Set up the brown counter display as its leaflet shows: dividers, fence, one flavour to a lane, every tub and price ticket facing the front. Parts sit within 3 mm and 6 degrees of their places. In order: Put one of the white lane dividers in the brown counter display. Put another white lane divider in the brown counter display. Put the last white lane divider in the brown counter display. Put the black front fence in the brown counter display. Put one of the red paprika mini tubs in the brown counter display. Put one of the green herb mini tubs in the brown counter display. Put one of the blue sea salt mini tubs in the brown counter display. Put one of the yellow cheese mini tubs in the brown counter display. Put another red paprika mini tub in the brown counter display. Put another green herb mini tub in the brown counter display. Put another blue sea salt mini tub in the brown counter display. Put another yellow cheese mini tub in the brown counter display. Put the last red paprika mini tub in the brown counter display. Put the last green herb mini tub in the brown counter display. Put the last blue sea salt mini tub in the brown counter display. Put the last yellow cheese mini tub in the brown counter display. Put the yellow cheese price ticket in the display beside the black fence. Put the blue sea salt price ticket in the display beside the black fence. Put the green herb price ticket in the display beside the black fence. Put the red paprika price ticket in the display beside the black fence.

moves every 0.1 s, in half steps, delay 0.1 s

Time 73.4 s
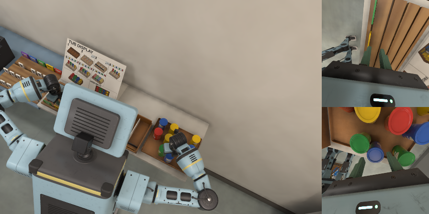C560 R565846361500600500599500512063e598797291 L394852438500600500544499590024e332796393

R500540500
R501550502
R501548502
R500536500
R500520500
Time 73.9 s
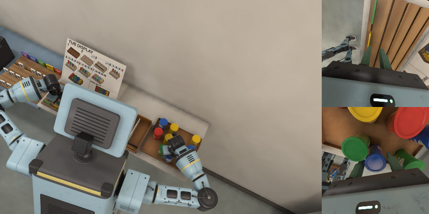C560 R565858361500600500599500513063e598798291 L394852438500600500544499590024e332796393

R500510500500500500484
R500504500
hold
hold
R500496500
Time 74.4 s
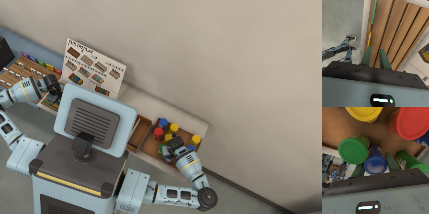C560 R565859361500600500599500513054e598799291 L394852438500600500544499590024e332796393

R500478500
R500454500
R499420498
R499392498
R501390497
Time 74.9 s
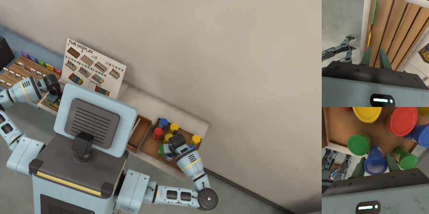C560 R565843361501600500599499513054e598796291 L394852438500600500544499590024e332796393

R500406500
R492432507e501482525 Le498500501
R482458520498502501500
R459476543500506500500
R435490570500508500500
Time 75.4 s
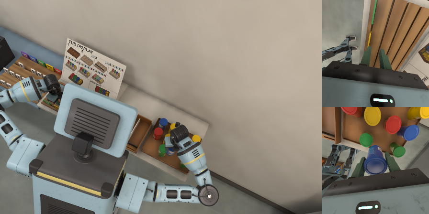C560 R561827366500600500599500511054e598792301 L394852438500600501544499590024e332796394

R419496584500510500500
R413496591501510502500e477478626
R411496592503510501500e466478624
R411498592503510501500e454478622
R411502592503510501500
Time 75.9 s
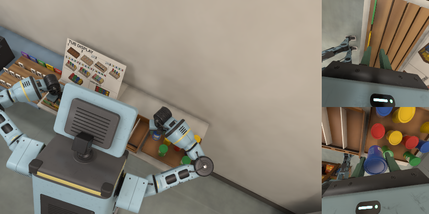C560 R537826389500600500600500501054e591787335 L394852438500600500544500590024e332796394

R411504592503510501500
R411512592503510501500
R414522588500510500500
R422536581500510500500
R431552573503508501500e438514562
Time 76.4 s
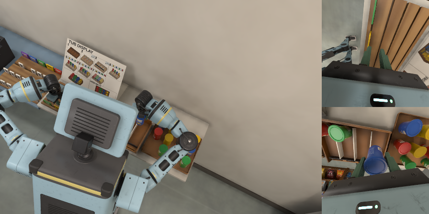C560 R514831412499600499600501492054e572787362 L394852438500600500544499590024e332796394

R453568552503506501500
R475574531
R492568512
R500550504
R500528500
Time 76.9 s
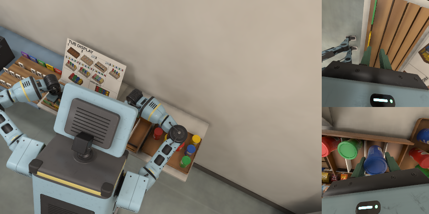C560 R506847419499600500599501489054e565794368 L394852438500600500544500590024e332796393

R500512500
hold
hold
hold
R504504505501504497500
R506508511500504496500
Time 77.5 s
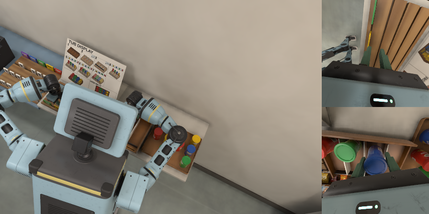C560 R507849420499600500599501489054e565795368 L394852438500600500544499590024e332796393

R504518509
R500526504
R501528502
R501526504
R501518504
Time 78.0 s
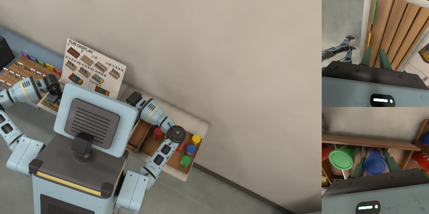C560 R507855421501600500599499488054e564797369 L394852438500600500544499590024e332796393

R501512502500500500514
R500506500500502500509
hold
R500500500500500500500
R500496500
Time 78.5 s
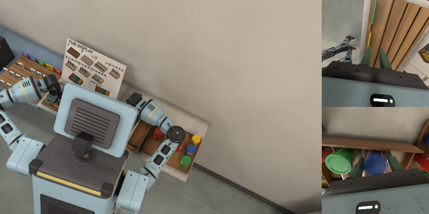C560 R507857421501600500599499487063e564799369 L394852438500600500544499590024e332796393

R500476500
R499454498
R499438498
R503434497
R522448491500502500500
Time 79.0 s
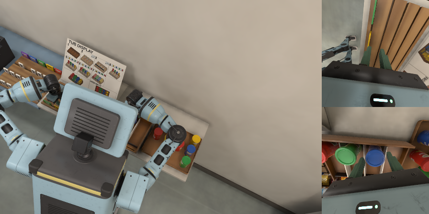C560 R508845421501600501599500487063e564793369 L394852438500600500544499590024e332796393

R547468484500504500500
R582482473500506500500
R608488463498508501500e569492433
R619494459498510501500e571492422
R621496458500510500500
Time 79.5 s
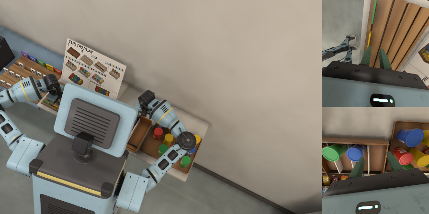C560 R527840415500600500598500482063e575791359 L394852438500600500544499590024e332796393

R623496458500510500500
R623500458498512501500
R622502460500512500500
R621502458500510500500
R621504458498510501500
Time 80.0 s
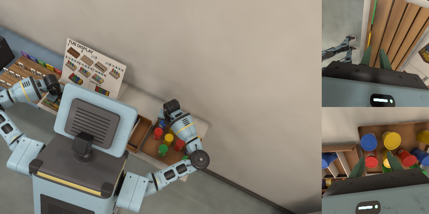C560 R563840403500600501596500471063e592793332 L394852438500600500544499590024e332796393

R623504458498510501500e522500429
R623506458500510500500
R617508460500510500500
R612516462500510500500
R601518466500510500500
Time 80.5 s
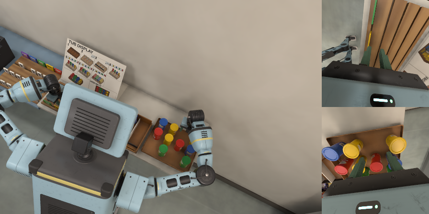C560 R592841394500600500593500463063e597794318 L394852438500600500544499590024e332796393

R576520475
R546522485499504498500
R521516494
hold
hold
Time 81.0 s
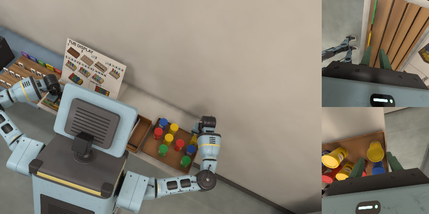C560 R607846389500600500591500459063e598796313 L394852438500600500544499590024e332796393

hold
R500500500
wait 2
R500496500500514500500
R500490500501532502500
R500490500501554502500
R500492500500574500500
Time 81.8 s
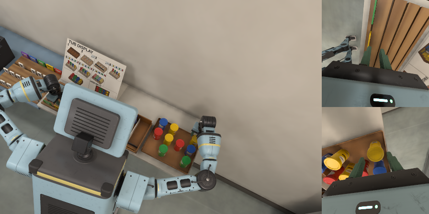C560 R607845389499600500584500445063e598796313 L394852438500600500544499590024e332796393

R500496500500586500500e501492502
R500498500500588500500
R502498499500588500500
R500498500500588500500
R500500500500590500500
